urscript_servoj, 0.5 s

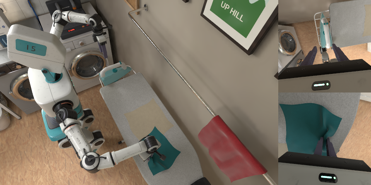R joints 120 85 -119 79 -88 91 -109, 389 -603 893, 1 0 -100, -98 -22 0, 15. L joints 133 34 -104 91 -52 96 -123, 427 138 1119, 0 -10 -99, 0 -99 10, 69. Torso joints 305. Camera 195 -838 2069, 26 49 -83, 88 -47 0
servoj([2.0970, 1.4867, -2.0785, 1.3833, -1.5347, 1.5897, -1.9050]) # right
rq_move(225) # right
servoj([2.3172, 0.5915, -1.8064, 1.5850, -0.8998, 1.6755, -2.1542]) # left
rq_move(117) # left
set_torso([0.305])

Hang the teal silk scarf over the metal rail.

servoj([2.0917, 1.4839, -2.0806, 1.3742, -1.5283, 1.5896, -1.9115]) # right
rq_move(249) # right
servoj([2.3167, 0.5894, -1.8064, 1.5825, -0.8996, 1.6761, -2.1547]) # left
